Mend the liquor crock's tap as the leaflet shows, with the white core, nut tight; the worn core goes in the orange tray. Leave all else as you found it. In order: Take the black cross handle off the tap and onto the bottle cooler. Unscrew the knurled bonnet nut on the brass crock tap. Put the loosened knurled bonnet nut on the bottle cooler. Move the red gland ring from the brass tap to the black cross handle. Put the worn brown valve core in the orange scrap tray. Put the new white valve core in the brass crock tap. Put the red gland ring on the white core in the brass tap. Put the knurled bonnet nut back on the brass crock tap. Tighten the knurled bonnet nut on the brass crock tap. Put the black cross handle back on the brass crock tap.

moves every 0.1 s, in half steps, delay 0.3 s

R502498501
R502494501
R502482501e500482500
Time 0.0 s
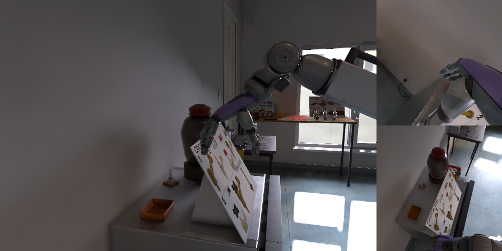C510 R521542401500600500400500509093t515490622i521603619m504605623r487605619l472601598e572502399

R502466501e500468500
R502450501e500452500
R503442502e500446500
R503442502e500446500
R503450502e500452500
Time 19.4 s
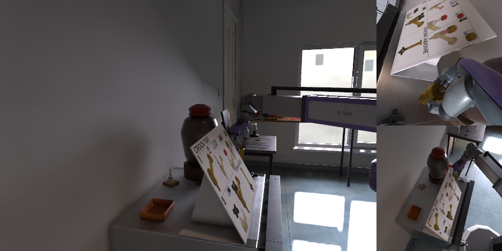C510 R553579544499600501439500421030t516523622i524569623m506568623r492528568l484531558e580529546

Rt499499500m500501500
Ri499500500m500501500
Rt499496500i499504500m500505500r500500501l500500501
Rt499496500i499508499m500508499r500501503l499500506
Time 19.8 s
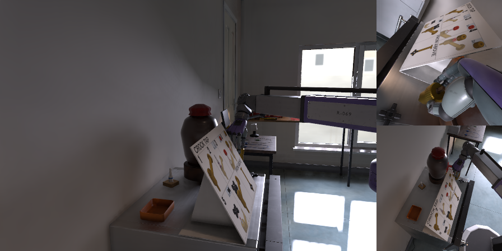C510 R553579544500600500446500416034t516521622i524571623m506570623r492529569l484531559e577529548

Rt499498500i500507499m500506500r500502505l499500505
Ri500503500r500502505l499501509
R500496497t500501500i501499500
Rr500501503l500502505
Ri500499500l500501502
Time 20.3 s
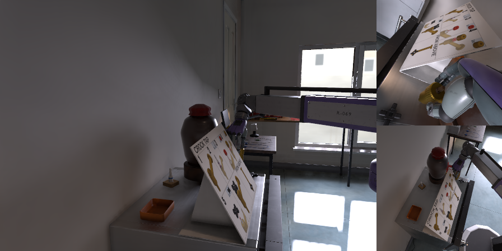C510 R553579544500600500446500416045t515518622i523578623m506577623r492530573l483531564e577529548

Rl500501502
hold
R501500498500508500500
R501500498500546500500
R503498500500588500500
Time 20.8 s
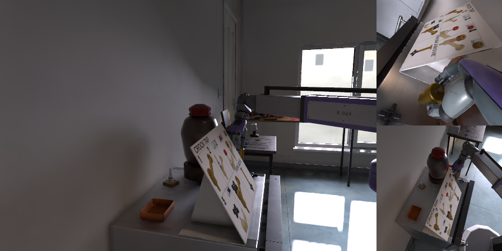C510 R553579544500600500446500416044t515519622i524577623m506577623r492531578l482532570e577528548

R504498498500616500500
R503496500502626501500
R503498500502628501500
R503496500503628502500
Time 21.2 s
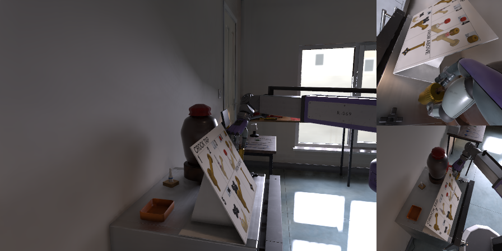C510 R553579544501600500420501440044t515519622i523577623m506577623r492531578l482532570e586529540

R503498500503628502500
R503498500503628502500
R501498498502628501500
R501496498503628500500
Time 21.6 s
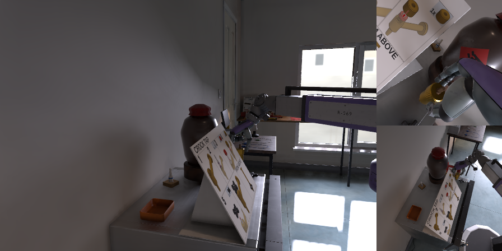C510 R553579544501600499402501518044t515519622i523577623m506577623r492531578l482532570e593529519

R501496498503626500500
R501496498506620499500t500502500i500498500m501498500
R502496501506582499500t500505500i500494500m501494500
Rt500508500i500491500m500491500
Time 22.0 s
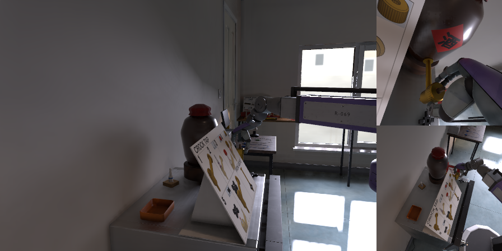C510 R554579544500600498447502585044t515519622i523577623m506577623r492531578l482532570e585529502

Rt500510500i500490500m500490500
R500500500501494498500t500499500i500494500m500494500
R498500499500456500500t500505498i500496499m500498499
R498502499498412499500t501513496i499493498m500495497r500499497l501500498
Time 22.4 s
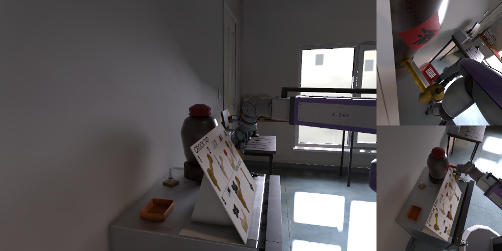C510 R554578544500600500490500600033t515522623i524570623m506570623r492531578l482532570e578529499

R500500497500382500500t502521494i499490498m500492497r500499496l501499496
R500498500500372500500t502521494i498488498m499490497r500499496l502499496
R498498499500370503500r500499496l502499496
R498498499499372502500i498487497m500489496r500499496l501500496
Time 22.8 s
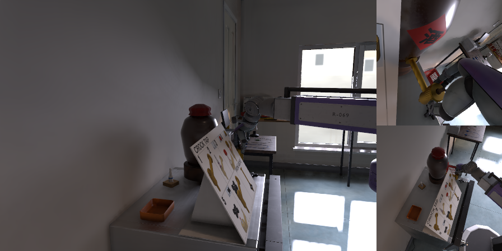C510 R553579544501600499457501590031t515523622i524569623m506569623r492531577l482532569e586529503

R498498499498372503500r500499496l501499496
R500498497499372502500r500499496l501499496
R500498497499370502500r500499496l501500496
R501498496497370500500m500491497r500499496
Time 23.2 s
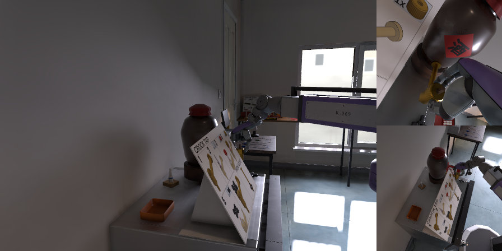C510 R553579544501600501404501529030t515524622i523569623m506568623r492530572l483531563e593528521

R500498497497372500500r500499496
R501498496497382500500t502515496i499491499m500493498r500500497l500500499
R501498498498420499500t501505499i500497500m500498499r500501500l500500501
R501498498t500500499i500501500m500501500r500500502
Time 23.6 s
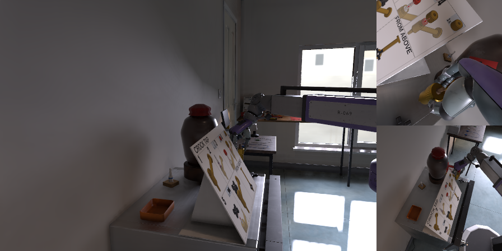C510 R553579544500600501415501448030t514523622i523569623m506568623r492528568l484531558e585528541

Rt500499500r500500502
R501498498498508499500i500501500m500501500
R501498498500546500500i500501500m500501500
R501498498500588500500t500498500i500503500m500503500
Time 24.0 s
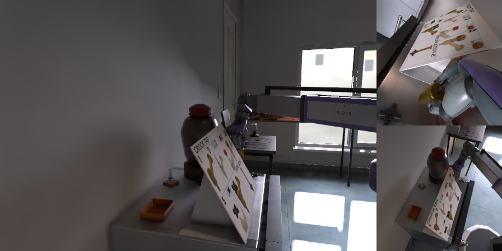C510 R553578544500600500446500416034t515522622i523570623m506570623r492529568l483531559e578528547

R503498500502618501500t500495500i500506500m500506500r500501503l500500502
R502498501502628501500t500496500l499501505
R502498501502628501500t501499500i500503500r499500503l499500504
R501498498502628501500r499502506l499501507
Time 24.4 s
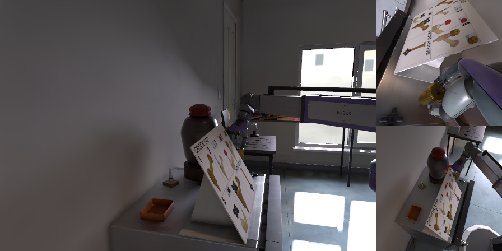C510 R553579544501600500420501439038t514520622i523573623m506572623r492529569l484531559e587528540

R501498498502628501500r499502505l500501507
R503496500503630502500t500501500r500501503
R502496501503628502500r500501502
R501496498504628501500r500500501l500501502
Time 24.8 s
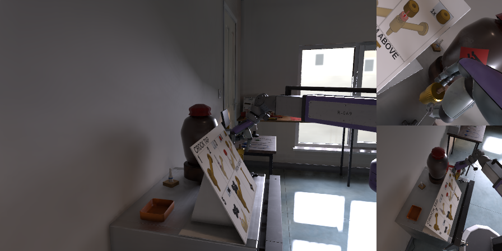C510 R553579544501600499402502518044t515518622i523577623m506576623r492530575l482531566e593528519

R500496497504628501500
R500496500506620499500t500502500i500494500m500498500
R499496502506582499500t500505500i500490500m500494500
R499496502t500508500i500491500m500491500
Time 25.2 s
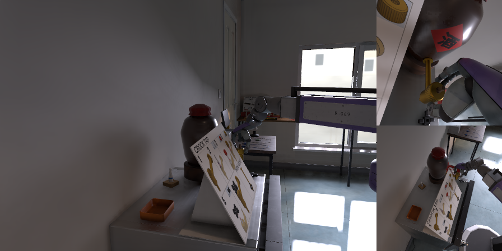C510 R554579544500600498447502585043t515518622i523577623m506576623r492531578l482532570e585528502

Rt500510500i500493500m500490500
Rt500499500i500496499m500495500
Rt500504499i499492499m500498499r500500499
Rt501513496i499488498m500495497r500499496l500500498
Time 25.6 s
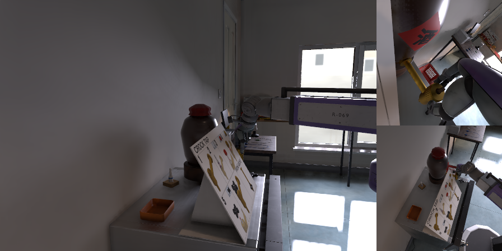C510 R554578544500600500490500600033t515522622i524570624m506569623r491531579l482532570e577529499

Rt502521493i498486497m499492496l501499496
R501498498500476500500t502522493i498485497m499491497r500499496
R501498498500432500500r500499496l502499496
R501498498499396502500r500499496l501500496
R500498500499378502500i498484497r500499496l501500496
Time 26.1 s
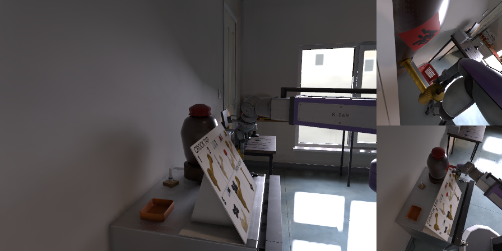C510 R553579545500600500486500599030t515523622i524568624m506568622r492530575l483531566e578529499

R500498500499374502500t502519494r500499496l501500496
R498498499500372500500r500499496l501500496
R501498498499372502500r500499496l500500497
R501498498499372502500t503520494r500499496l500500497
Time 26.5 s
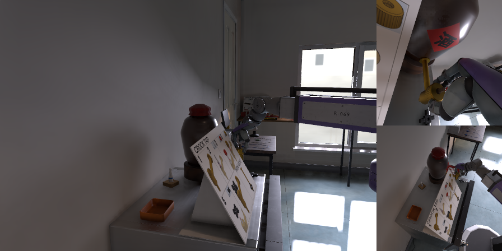C510 R553579544501600500424501565029t515524622i525568624m506568623r492529571l484531561e591528509

R501498498499372502500i497486497r500500496
R501498498499372502500
R502498497497372500500
R502498497497372500500r500500497
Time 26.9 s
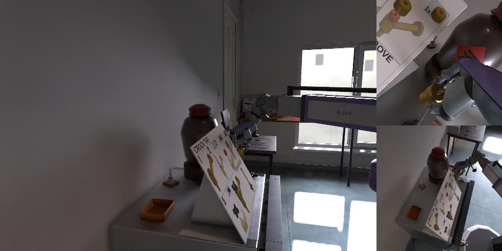C510 R553578544501600501401501488029t514523622i525567624m506567623r492528566l483531557e592528529

R501498498498396499500t501511498i499493499m500496499r500500499
R503498500498442499500t501500500i501500500m501500500r500500501
R503498500t500500499i500501500m500501500r500500501
R503498500498496499500t500500499m500501500
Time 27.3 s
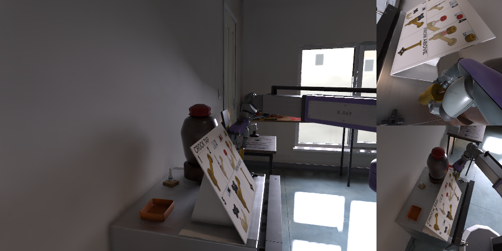C510 R553578544499600501439500421030t515522622i525567624m505567623r492528565l483531556e580528546

R500498500498524499500t500499500i499501500m500501500
R500498500500568500500
R502498501500606500500t500496500i500506499m500505499l500500501
R503498500500624500500t500495500i499508499m500507500r500500503l499500502
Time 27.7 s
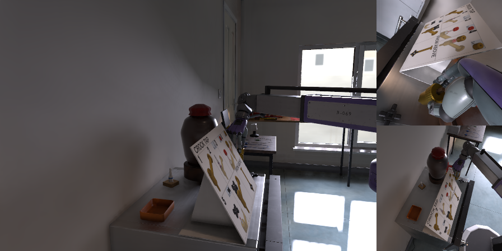C510 R553578544500600500443500418034t515521622i525570624m506569623r492528566l483531557e578528547

R503498500502628501500t500496500r499502509l499500508
R501498498502628501500t500499500i499503500l500499508
R503498500502628501500t501502500i500499500r499502507l500501509
R503498500502628501500i500499500m501501500r500501504l500502507
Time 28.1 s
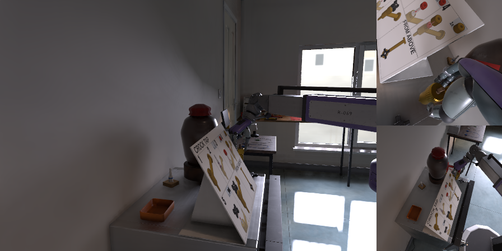C510 R553578544501600499403501477045t514516622i524577623m506575623r492529570l483531560e591528532

R503498500504628501500l500501503
R501496498504626501500t500501500r500501501l500501502
R498496499504626501500l500501502
R500496500503628500500
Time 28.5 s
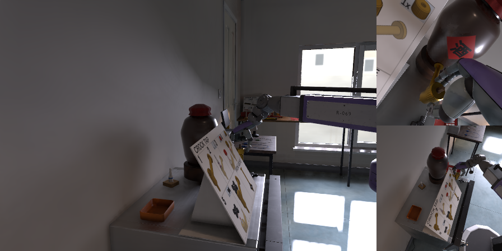C510 R554579544501600498418502557044t515518622i524577623m506577623r491531578l482532569e592528512

R500496500506604499500t500503500i500497500m500496500
R500496500506558499500t500506500i500493500m500493500l500500501
R500498500504520498500t500509500i500490500m500490500
Rt500511500i500489500m500489500
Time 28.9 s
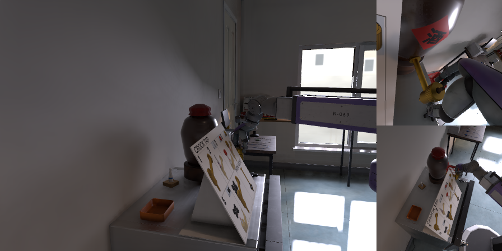C510 R554578544499600499482501598043t515519622i524576623m507576623r491532579l482533570e580528500

R500500500498476499500t500500499i500499500m500499500
R498500499498432499500t501508498i499497499m499497498r500499498l500500499
R498500499500394500500t501515495i499493498m499493496r500499496l501499497
R500498500502376501500t502520494i499489497m500490496l501499496
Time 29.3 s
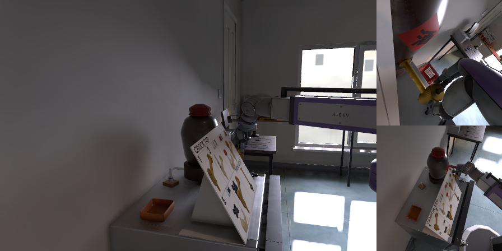C510 R554578544500600500487500599033t515522623i524570624m507569624r491532579l482532570e578528499

R500498500500372503500r500499496l502499496
R498498499499372502500t501519495i498488498m500489497r500499496l502500496
R498498499499372502500r500499496l501500496
R498498499499372502500r500499496l501499496
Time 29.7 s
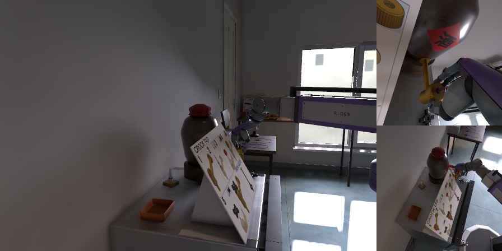C510 R553578544501600500424501565030t515524621i524569623m506569623r491531575l483531566e591528508

R500498497499372502500r500499496l500499496
R500498497499372502500t503520494r500499496l500500497
R500498497497372500500r500499496l500500498
R501498498497370500500r500500496l500501498
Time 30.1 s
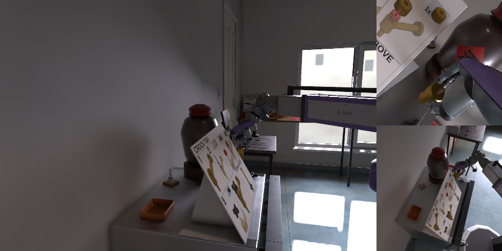C510 R553578544501600501401501488030t514523622i524569623m506568623r492529571l484530560e592528529

R501498498496396499500t501510497i499495499m500495498r500500499l500500499
R501498498497442500500t499500500i500499500m500501500r500500502l500500501
Rt499500500i500501500
Rt499499500m500501500
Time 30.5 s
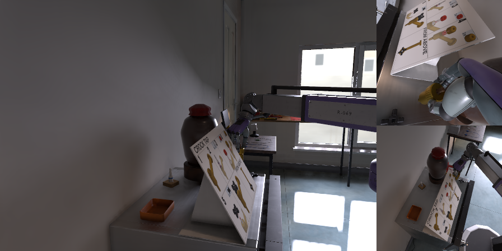C510 R553578544499600501439500421031t515523622i524569623m506568623r492529567l483531557e580528546

Ri500501500m500501500
Rt500499500m500501500
Rt500496500i500505500m500505500l500500501
Rt500494500i500506500m500506500r500501504l500500506
Rt500497500r500502506l499501507
Rt501500500m501502500r500501503l500500506
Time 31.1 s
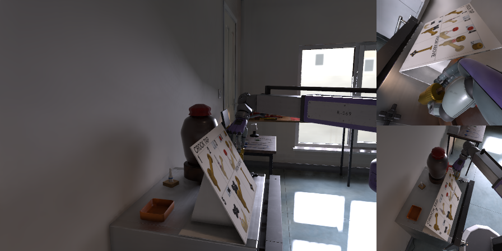C510 R553578544499600500446500416036t515521622i524571623m506571623r492529569l483531559e578528547

R501498498500510500500t500502500r500501503l499501506
R501498498501550498500r500501503l500501505
R500498500500592500500t500501500
R501498498500618500500l500501502
